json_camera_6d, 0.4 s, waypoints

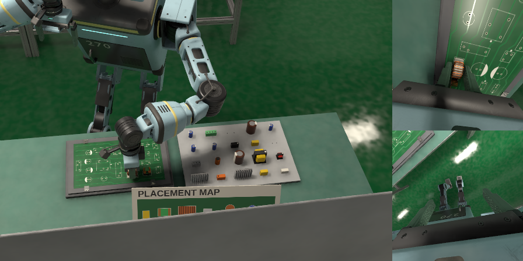R -472 -312 1696, -6 65 76, -98 -18 8, 110. L -216 137 1669, -5 64 76, -16 -76 63, 28. Base. Camera 2267, 6 -64 -76
{"right": {"position": [-0.472, -0.312, 1.696], "rotation": [-0.191, 0.742, -0.643, -0.980, -0.182, 0.082], "gripper": 0.110}, "left": {"position": [-0.216, 0.137, 1.669], "rotation": [-0.986, 0.088, -0.143, -0.159, -0.759, 0.631], "gripper": 0.028}, "base": [0.000, 0.000, 0.000]}

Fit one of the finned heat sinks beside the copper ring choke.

{"right": {"position": [-0.472, -0.312, 1.696], "rotation": [-0.191, 0.742, -0.643, -0.980, -0.181, 0.082], "gripper": 0.110}, "left": {"position": [-0.212, 0.114, 1.641], "rotation": [-0.986, 0.088, -0.144, -0.160, -0.759, 0.631], "gripper": 0.028}, "base": [0.000, 0.000, 0.000]}
